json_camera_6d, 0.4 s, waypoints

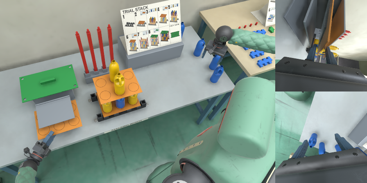R 456 -201 1330, -5 53 85, -87 -44 23, 90. L -485 245 1216, 41 -76 50, 4 -53 -85, 30. Base. Camera 1997, 4 -53 -85
{"right": {"position": [0.456, -0.201, 1.330], "rotation": [-0.496, 0.724, -0.480, -0.867, -0.443, 0.229], "gripper": 0.090}, "left": {"position": [-0.485, 0.245, 1.216], "rotation": [-0.913, -0.366, 0.182, 0.044, -0.530, -0.847], "gripper": 0.030}, "base": [0.000, 0.000, 0.000]}

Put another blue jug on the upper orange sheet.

{"right": {"position": [0.571, -0.186, 1.420], "rotation": [-0.625, 0.650, -0.433, -0.780, -0.547, 0.304], "gripper": 0.090}, "left": {"position": [-0.484, 0.245, 1.217], "rotation": [-0.913, -0.365, 0.184, 0.041, -0.530, -0.847], "gripper": 0.030}, "base": [0.000, 0.000, 0.000]}
